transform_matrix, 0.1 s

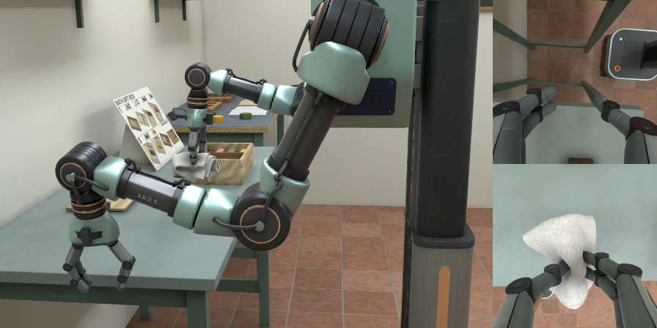R 486 -462 162, 9 0 -100, 1 -100 0, 11, tips 0 -14 143, 12 14 145, -12 15 145. L 512 201 84, -1 -18 -98, -100 -1 1, 50, tips 0 34 146, 12 -33 147, -12 -33 147. Base. Camera 89 1201 563, 14 -96 -24, -99 -14 -2
right matrix: 0.996 0.008 0.086 0.486 0.008 -1.000 0.001 -0.462 0.086 0.000 -0.996 0.162; gripper: 0.011; thumb: 0.000 -0.014 0.143; index: 0.012 0.014 0.145; middle: -0.012 0.015 0.145
left matrix: 0.014 -1.000 -0.006 0.512 -0.984 -0.013 -0.178 0.201 0.178 0.008 -0.984 0.084; gripper: 0.050; thumb: 0.000 0.034 0.146; index: 0.012 -0.033 0.147; middle: -0.012 -0.033 0.147
base: 0.000 0.000 0.000

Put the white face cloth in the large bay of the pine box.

right matrix: 0.996 0.009 0.087 0.486 0.009 -1.000 0.004 -0.465 0.087 -0.003 -0.996 0.160; gripper: 0.000; thumb: 0.000 0.002 0.136; index: 0.012 0.002 0.140; middle: -0.012 0.001 0.140
left matrix: 0.014 -1.000 -0.006 0.512 -0.985 -0.013 -0.173 0.198 0.173 0.008 -0.985 0.085; thumb: 0.000 0.035 0.146; index: 0.012 -0.032 0.147
base: 0.000 -0.044 0.002
